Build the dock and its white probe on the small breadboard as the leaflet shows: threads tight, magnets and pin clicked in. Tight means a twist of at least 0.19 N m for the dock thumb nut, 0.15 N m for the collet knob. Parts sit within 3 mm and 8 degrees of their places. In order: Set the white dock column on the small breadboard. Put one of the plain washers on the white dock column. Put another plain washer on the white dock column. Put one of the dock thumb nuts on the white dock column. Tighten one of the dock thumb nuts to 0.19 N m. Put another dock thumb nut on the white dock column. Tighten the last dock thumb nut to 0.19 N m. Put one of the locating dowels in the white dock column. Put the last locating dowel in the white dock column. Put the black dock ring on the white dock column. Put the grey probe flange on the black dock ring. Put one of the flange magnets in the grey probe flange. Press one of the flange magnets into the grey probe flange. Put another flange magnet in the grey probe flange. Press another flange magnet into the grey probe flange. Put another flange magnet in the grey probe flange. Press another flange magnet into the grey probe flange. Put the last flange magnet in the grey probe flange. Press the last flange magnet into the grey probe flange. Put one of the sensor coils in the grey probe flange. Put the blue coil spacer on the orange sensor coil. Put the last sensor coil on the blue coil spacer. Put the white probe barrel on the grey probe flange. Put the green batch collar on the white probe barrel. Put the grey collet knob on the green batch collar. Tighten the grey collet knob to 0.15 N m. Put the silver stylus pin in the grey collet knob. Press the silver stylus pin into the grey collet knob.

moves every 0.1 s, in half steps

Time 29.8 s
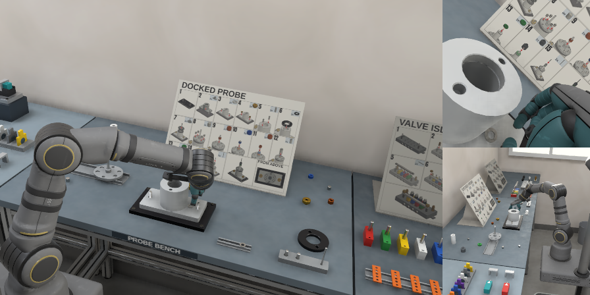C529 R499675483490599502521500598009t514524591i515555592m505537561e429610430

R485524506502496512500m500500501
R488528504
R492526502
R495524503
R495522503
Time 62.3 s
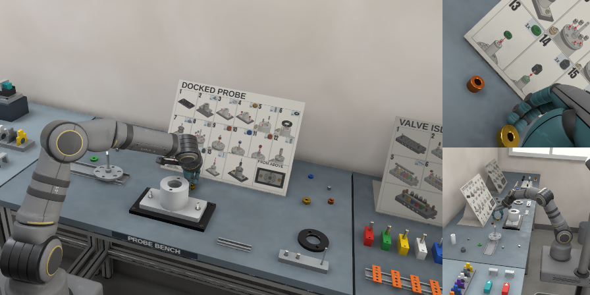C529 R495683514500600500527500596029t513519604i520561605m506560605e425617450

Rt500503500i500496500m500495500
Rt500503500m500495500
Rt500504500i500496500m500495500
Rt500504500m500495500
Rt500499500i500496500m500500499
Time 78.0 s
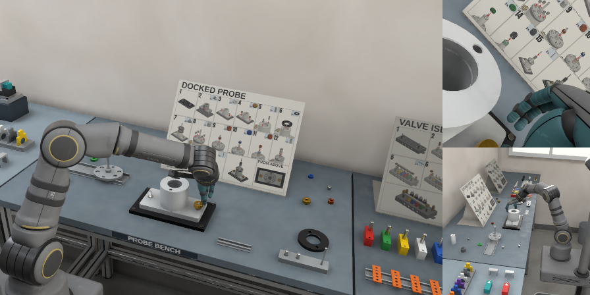C529 R506676487501600500527500596026t509525603i520563605m506563605e428613440

R480502479t501488502
R473502487t503488502
R470502498t507489501
R469500510t509494501
R475500520t509498500
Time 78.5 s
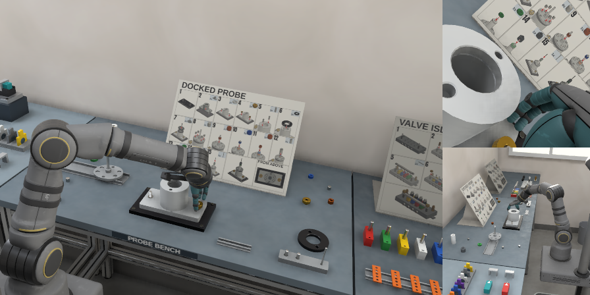C529 R502676485501600500527500596042t511508605i520563605m506563605e425610435

R484498529t506502500
R496500531t503504500
R510500531t501505500
R522500524t499505500
R531500515t498505499
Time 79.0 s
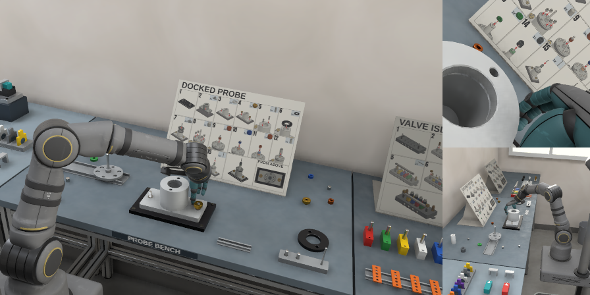C529 R501676490500600500527500596039t518512605i520563605m506563605e426611437

R534500500t496504499e518516534
R534500487t493504499
R524500473t492502500
R514502467t490498501
R500502466t491493501
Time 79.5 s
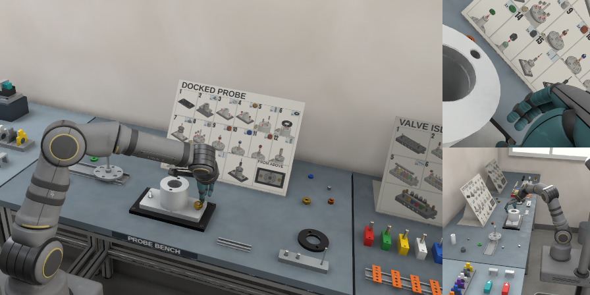C529 R506676488500600500527500596025t513526603i520563605m506563605e428613441

R490504469t493489501
R481504476t497486502
R474504485t501486502
R470500498t505489501
R470500507t507493501
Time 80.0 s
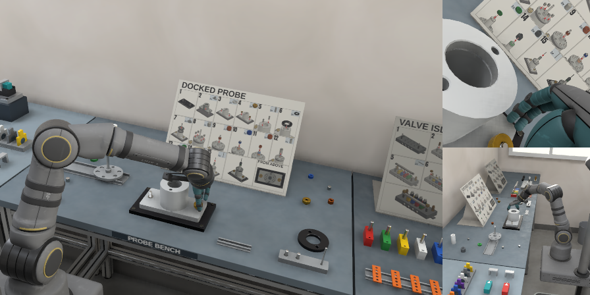C529 R502676484501600500527500596042t507509604i520563605m506563605e426611436

R476500519t507498501
R485500526t506502500
R496500531t504504500
R510500531t503506500
R522500524t501507500
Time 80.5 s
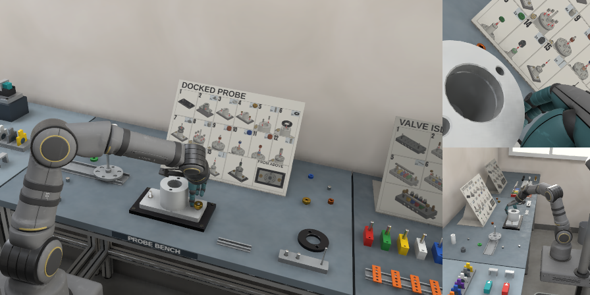C529 R500676489501600500527500596041t517509605i520563605m506563605e425611436

R531500515t499507500
R534500500t496507499
R534500487t493506499
R525500475t492503499
R514502467t490498500
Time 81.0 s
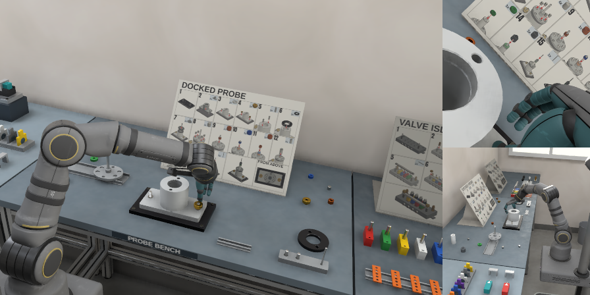C529 R505676489500600500527500596026t517524603i520563605m506563605e428613441

R503502467t491493501
R492504468t493489502
R482504475t496486502
R474504482t500485502
R475502479t504487501
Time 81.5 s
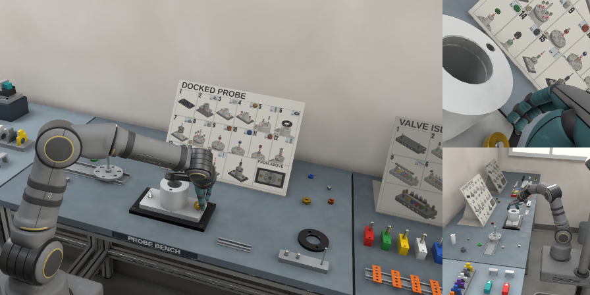C529 R504676484501600500527500596038t505513604i520563605m506563605e427611437

R480500475t507492501
R488498477t507497501
Rt504504500
Rt502506500
Rt501506500
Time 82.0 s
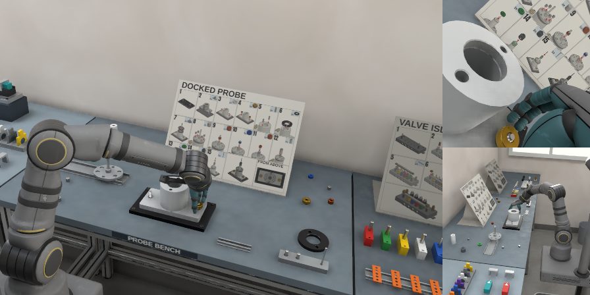C529 R501676481501600500527500596038t512512605i520563605m506563605e425610433

hold
hold
R505500513
R506500524
R499500528
R489500526
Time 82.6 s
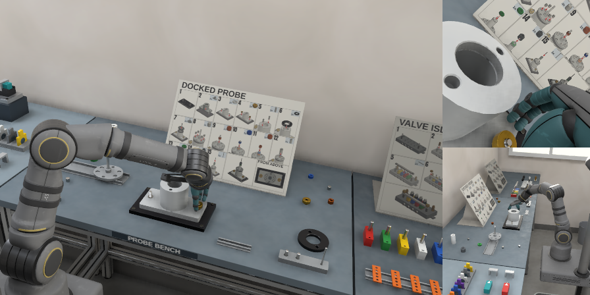C529 R502676483500600500527500596038t513513605i520563605m506563605e425610435

R483500527
R485500531t500505499
R496500534t501507499
R509500534t501509499
R524500528t499510499
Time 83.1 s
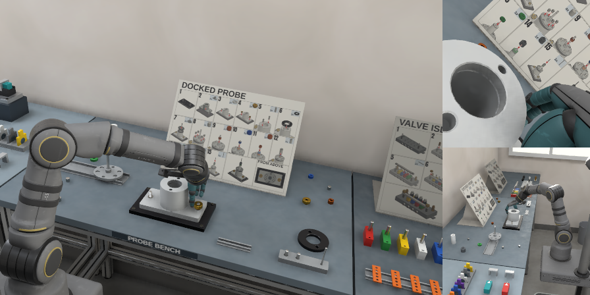C529 R500676488500600500527500596041t514510605i520563605m506563605e425611436

R534500516
R537500501t496506499
R534502487t495503500
R523502474t495499500e510506510
R511502469t496496501
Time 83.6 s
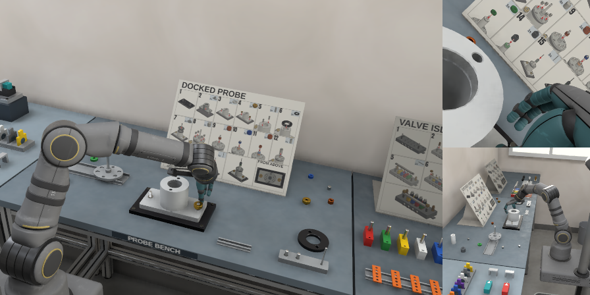C529 R506676490500600500527500596027t513523603i520563605m506563605e428613441

R499500469t497493501
R488502473t498491501
R480502479t501488502
R473502487t503486502
R469502496t506487502
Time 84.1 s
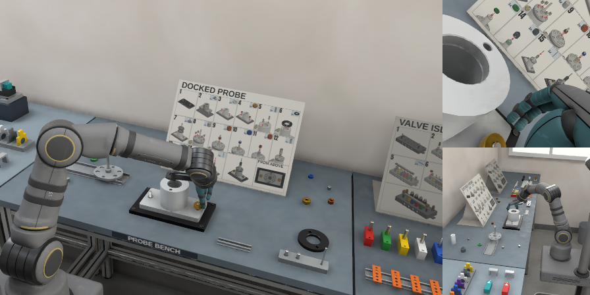C529 R504676485501600500527500596030t505521603i520563605m506563605e427611438

R469502505t509487501
R470502516t512487502
R475500525499500503500t515486502
R483500532t518487502
R493500533t525490502
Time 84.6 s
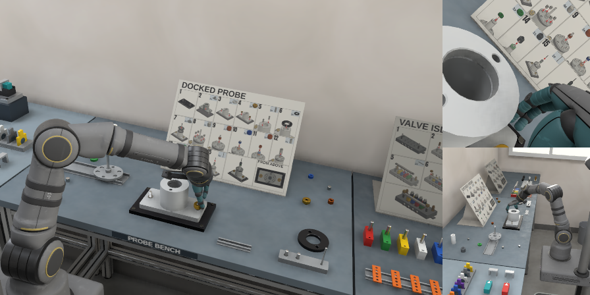C529 R502676487501600500526500597039t495511602i520563605m506563605e425611437

R504500529t529495502
R514500522t532501502
R516500509t533507501
R515502499t531512500
R508502489t528516499
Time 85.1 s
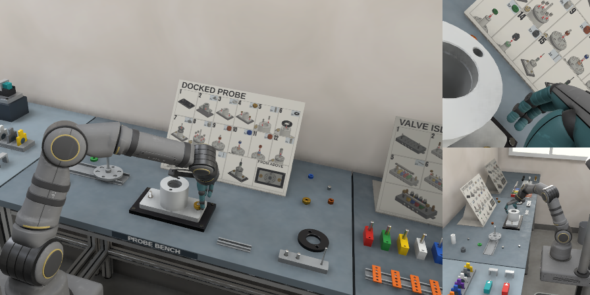C529 R506676489500600499525500597050t509501604i520563605m506563605e429613441

R499502485t524519498
R489502483t520520498
R478502484t518519497
R470502491t516516497
R465502494t515514497
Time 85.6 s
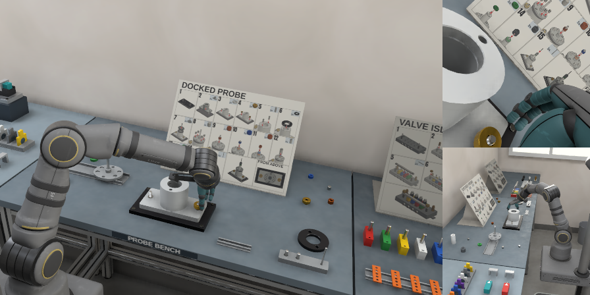C529 R506676484501600500526500597036t516514604i520563605m506563605e428612439

R466500491
R472500486t514513497
R485498485t507512497
Rt495499501
Rt487491503
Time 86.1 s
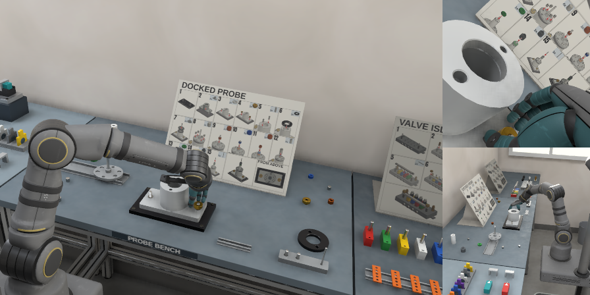C529 R501676481500600500526500597026t530525602i520563605m506563605e425610434

Rt486490503
Rt488493501
Rt493497500
R500500500500496500500
R501500502500476500500
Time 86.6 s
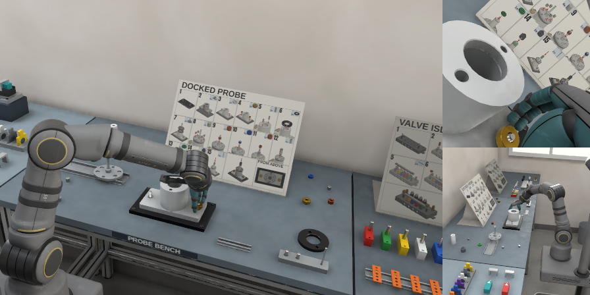C529 R501676481500600500526500597035t513515605i520563605m506563605e425610433

R501500502500454500500
R503498501500436500500
R503500501500430500500
R502500499500446500500
R500500500
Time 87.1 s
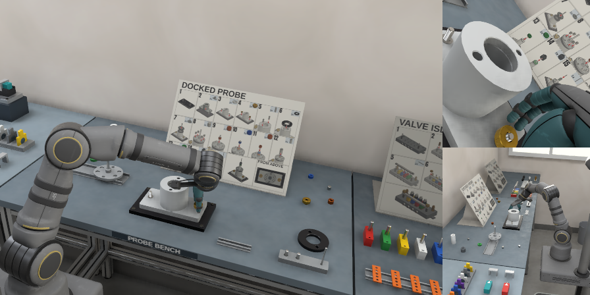C529 R502676481501600500491500600035t513515605i520563605m506563605e432614440

hold
hold
hold
hold
Rt500506500i500495500m500494500
Rt500511500i500489500m500489500
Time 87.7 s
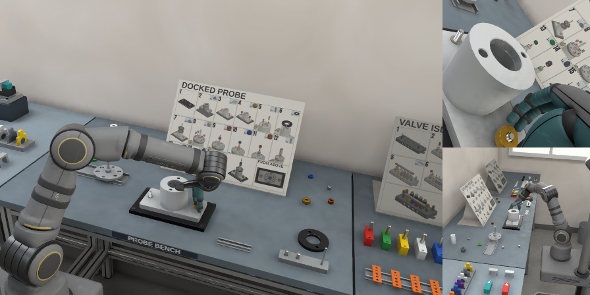C529 R502676481500600500485500599030t513518605i520561605m506560605e433614441

Rt500509498i500496499m500496499
Rt500501500i500499500m500499500
Rt500500499i500499500m500499500
Rt501512497i499493499m499493498
R501500502t502524491i499487496m499487495
Rt503530487i498485494m499485493
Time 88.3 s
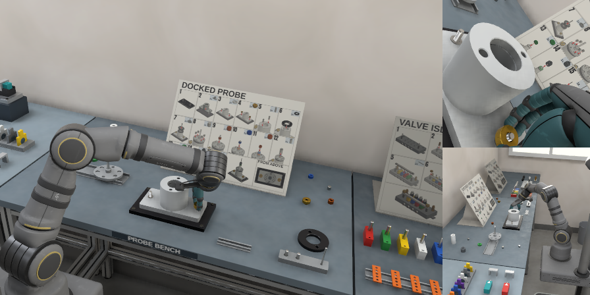C529 R502676481500600500485500599017t512524604i520554605m505554604e433614441

Ri498486495m500487494
Rm500487494
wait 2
R499500503500506500500t504527489m499487495
R499500503500516500500t504525490i498488496m499488495
R501500502500526500500t504524491m499489496
R501500502500532500500t504523492i498490497m500490496
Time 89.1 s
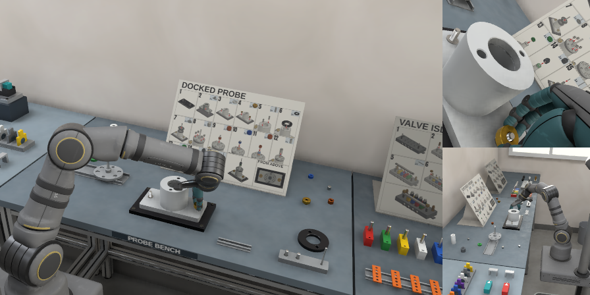C529 R502676481500600500491500600017t512524604i520553605m505554605e432614440

R501500502500536500500t504521492e475488486
R501500502500536500500t505521493i498491497m500491496
R501500502500536500500t505520493
R500500500500536500500t506519494i498492498
R500500500500536500500m499492497
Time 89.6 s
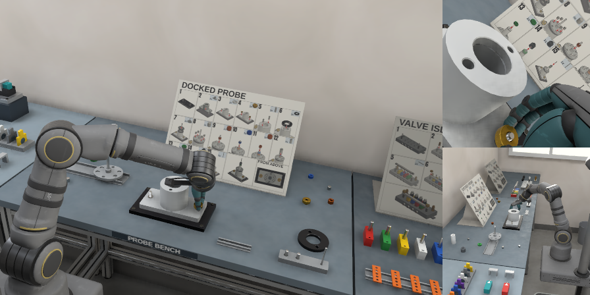C529 R502676481500600500512500599017t510524604i520553605m506554605e427611436

R500500500500536500500t507520493i498491497
R501500502500536500500
R501500502500536500500
R501498502500536500500t507522492m500490496
R503498501500538500500t508523492i498490497
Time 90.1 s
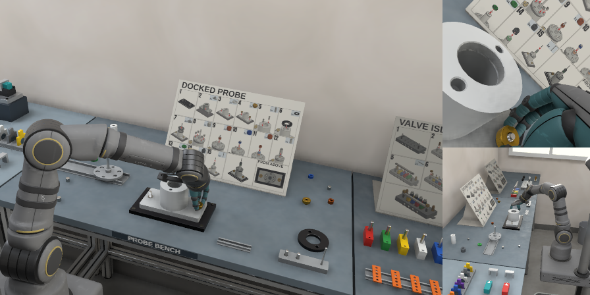C529 R501676481500600500537500593017t510524604i520553605m505554605e423609431

R503500501500538500500t508523491m500489495
R503500501500538500500
R503500501502530499500t508522492
Ri498491497m499490496
R503498501500510500500t509521493
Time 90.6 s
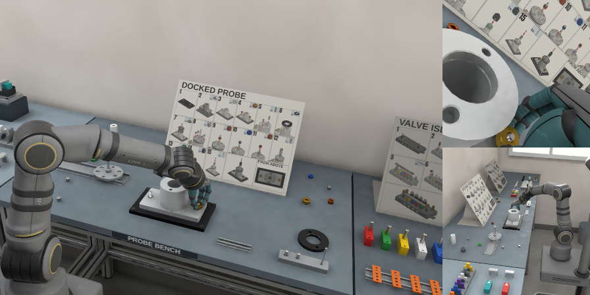C529 R501676481500600500556500583017t510524604i520553605m506554605e421608426

Rt509520493i498492497m499491496
Rt509519493
R503500501t509518494i498493498
hold
Rt505510498i499496499m500495499
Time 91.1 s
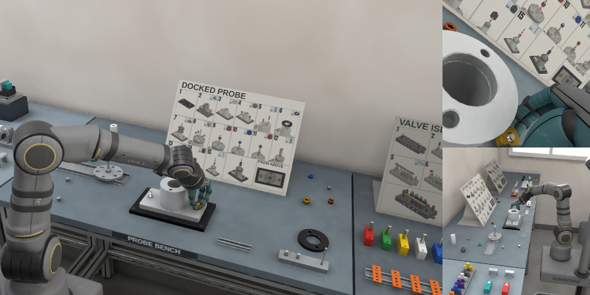C529 R501676481500600500558500582017t511524604i520553605m505554605e421608426

Rt499500500i500499500m500499500
Rt499499500i500501500m500501500
Rt500499500i500501500m500502500
Rt500499500i500502500m500503500
Rt500498500i500503500m500503500
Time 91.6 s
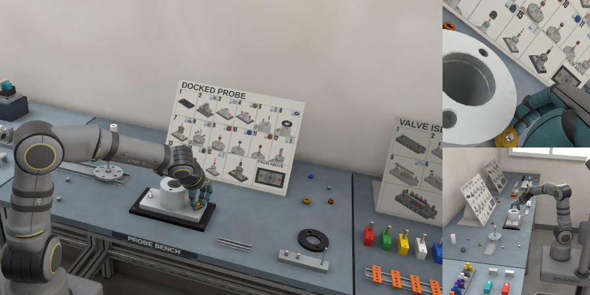C529 R502676481500600500558500582022t510521604i520556605m505556605e421608426

Rt501492500i500508500m500507500
Rt502494500i500507500
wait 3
Rt501500500
hold
hold
R500500500500486500500
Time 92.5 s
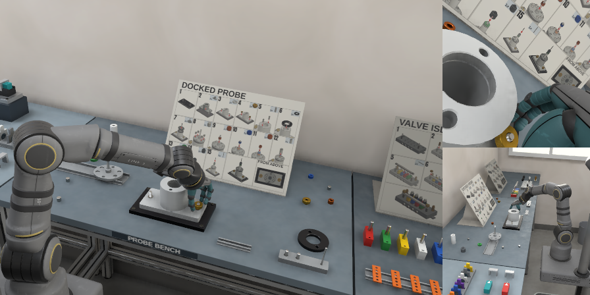C529 R502676481500600500558500582036t513515604i520563605m505563605e421608426

R500500500500458500500
R500500500500430500500
R501500502500412500500
R501500502500404500500
R501500502502404499500
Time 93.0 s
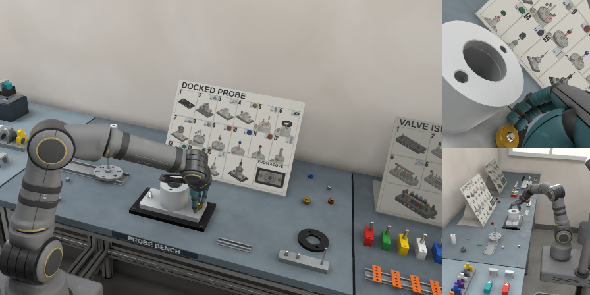C529 R501676481500600499521501598036t513515604i520563605m505563605e426610435

R501500502503420501500
R501500502501448502500
hold
R500500500
hold
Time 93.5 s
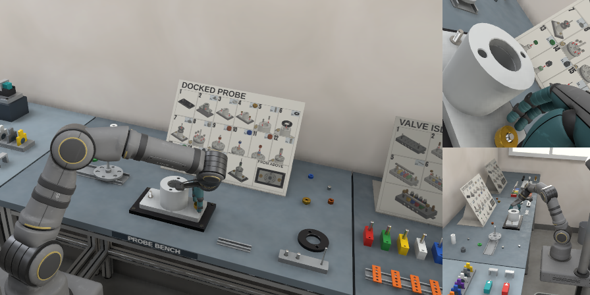C529 R502676481500600500485500599036t513515604i520563605m505563605e433615441

hold
hold
Rt500505500i500494500m500494500
Rt500511500i500489500m500489500
Rt500507499i500497499m500496499
Rt500499500i500498500m500498500
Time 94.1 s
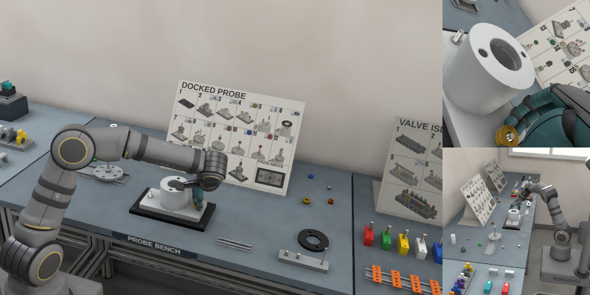C529 R502676481500600500485500599022t513522604i520557605m505556605e433615441

Rt500501500i500499500m500498500
Rt501513497i499491499m500492498
Rt503525492i498486496m499487495
Rt503529488i498485495m499485493
hold
Rt503529487i498485494m500485493
Rt503527489i497486495m500486494
Rt502525490i497487495m500487494
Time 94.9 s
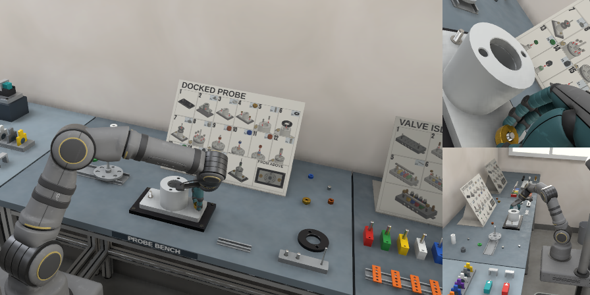C529 R502676481500600500485500599016t513524604i520553605m506553605e433615441

R500500500500506500500t502522492i497489496m499489495
R500500500500516500500t502519493i498490497m499491496
R500500500500526500500t501517495i499491498m499492497
R501500502500532500500t501515495i499492497
R501500502500534500500t502514496i499492498e472486486
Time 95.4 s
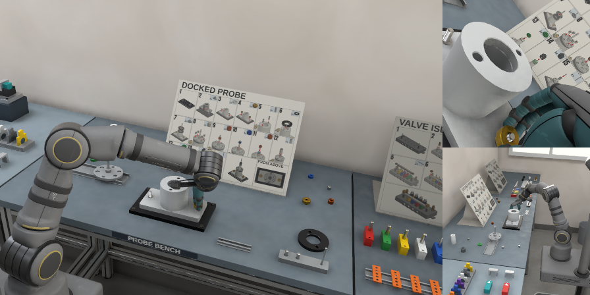C529 R501676481500600500498500600017t511524604i520553605m505554605e431613439

R501500502500536500500t503513496i499494498m500493497
R502500499500536500500t504515496i499493498m500492497
R502500499500536500500t505516495i498493498
R502500499500536500500t506518495i498492498m500491497
R502500499499536498500m499490496
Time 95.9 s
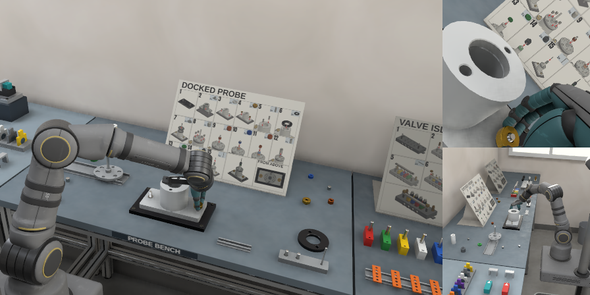C529 R501676481500600500521500598017t509524604i521553605m506554606e426611436

R502500499499536498500i498492497
R502500499500536500500t508516495m499490496
R500500500502536499500t508513496i498492497m500492497
R499500503502536499500t509512496m500493497
R498498501500536500500t509513496
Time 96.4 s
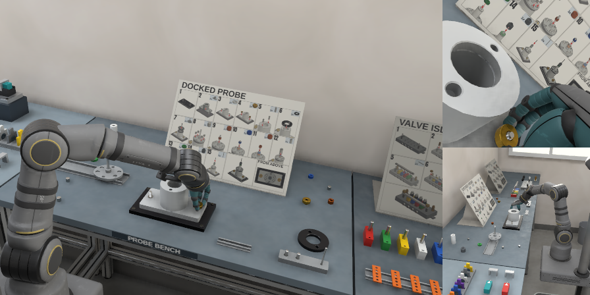C529 R502676481500600500542500591016t509524604i521554605m505553605e423609430

R498498501500536500500t510515496i498491497
R500498500500532500500t508518494i497490497m500491496
Rt506521493i497489496m500489495
Ri497488496
Rm499488495
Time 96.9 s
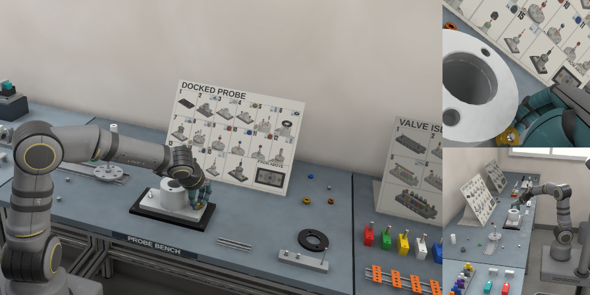C529 R501676481500600500557500582017t512524604i520553605m506554605e421608425

Rt507521493i498489496
hold
R503500501t507519494i498490497m500489496
hold
Rt508517494m500490496
Rt508517495i498491497
Rt504509498i499496499m500495498
Rt499500500i499500500m499500500
Rt500499500i500501500m500501500
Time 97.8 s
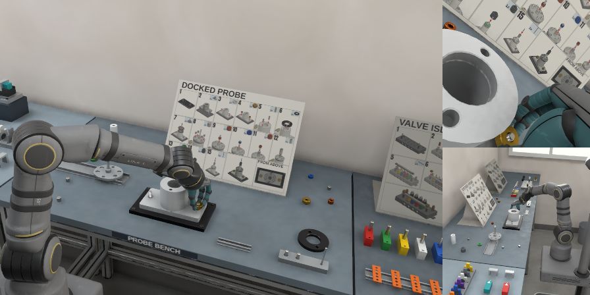C529 R501676481500600500558500582019t511523604i521554605m505555606e421608426

Rt500499500i500502500m500502500
Rt501499500i500502500m500502500
Rt501498500i500502500m500503500
Rt501492500i500508500m500508500
Rt501493500
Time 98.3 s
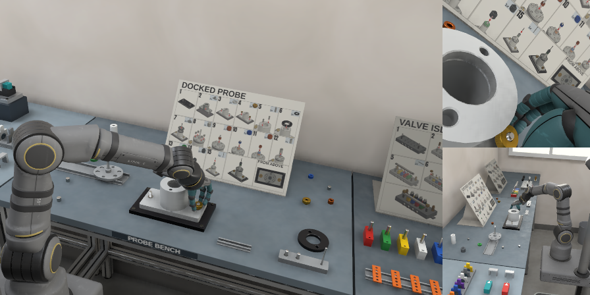C529 R502676481500600500558500582027t512519604i521558606m505559606e421608426

Rt501496500
Ri499502500
hold
hold
Rm500499500
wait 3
R500478500
R500456500
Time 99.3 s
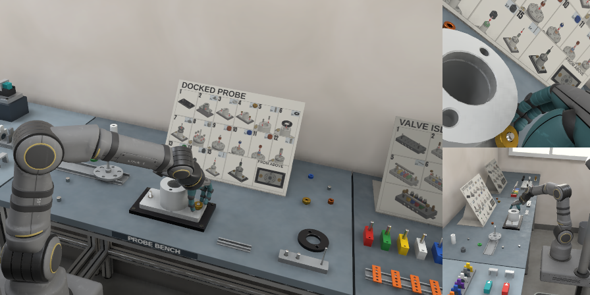C529 R502676481500600500558500582036t513515604i520564606m505563606e421608425

R500428500
R500412500
R500412500
R500424500
R500450500
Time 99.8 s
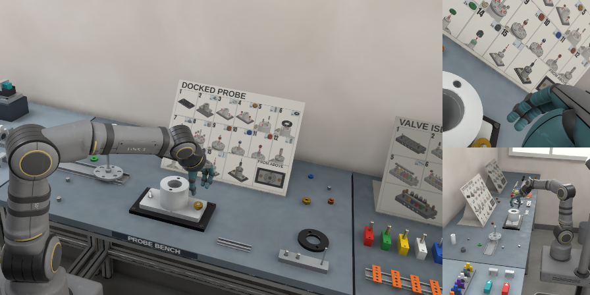C529 R501661481501600500558500582036t513515604i520564606m505563606e421607419

hold
hold
hold
R501498502
hold
hold
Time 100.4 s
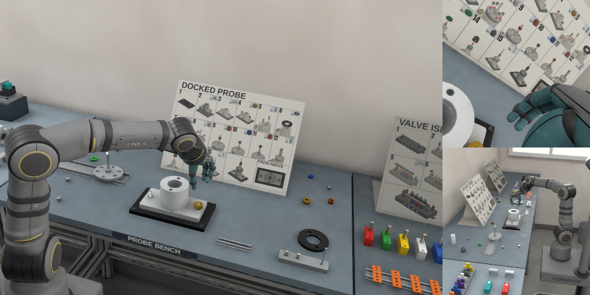C529 R501658481500600500558500582036t513515604i520564606m505563606e421607419

B499495500
B499486500
B498474500
B496464500
B495455500
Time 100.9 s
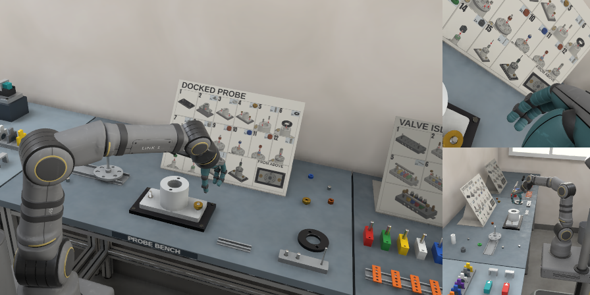C529 R509658478501600500558500582036t513515604i520564606m505563606e429607416

B494446500
B494439500
B493433500
B493429500
B492426500
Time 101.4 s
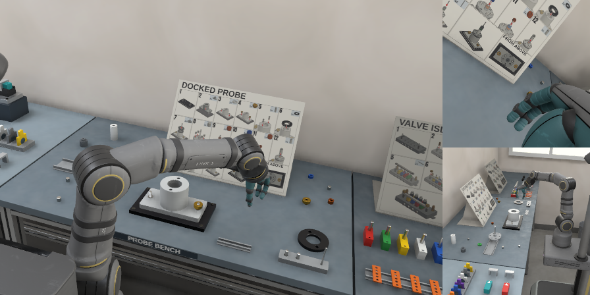C529 R541658465500600500558500582036t513515604i520564606m505563606e457607405

B492425500
B492426500
B493429500
B493434500
B494440500
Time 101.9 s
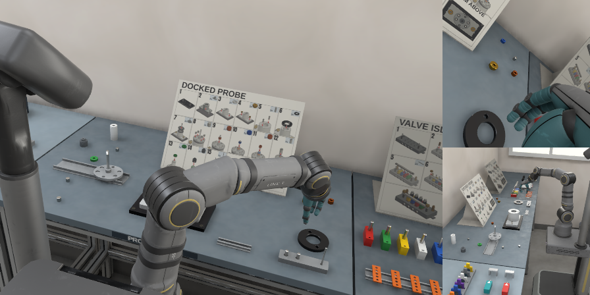C529 R572658454500600500558500582036t513515604i520564606m505563606e491607392

B495447500
B496455500
B496464500
B497475500
B498486500
